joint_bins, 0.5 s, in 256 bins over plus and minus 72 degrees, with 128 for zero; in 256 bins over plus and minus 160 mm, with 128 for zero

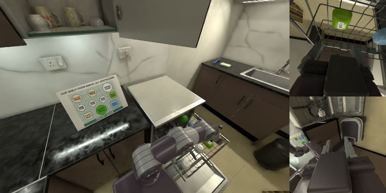R joints 59 36 14 91 -157 -79 109, 289 -404 885, 1 70 -71, -1 -71 -70, 42. L joints -7 73 16 49 -34 5 -141, 705 126 686, 59 -1 -80, 2 100 0, 89. Torso joints 612. Base. Head 60 40. Camera -14 72 1498, 38 66 -64, 87 -50 0

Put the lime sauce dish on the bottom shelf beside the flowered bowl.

128 128 128 128 128 128 128 114 128 133 129 123 126 128 130 242 128 128 128 128 128 128
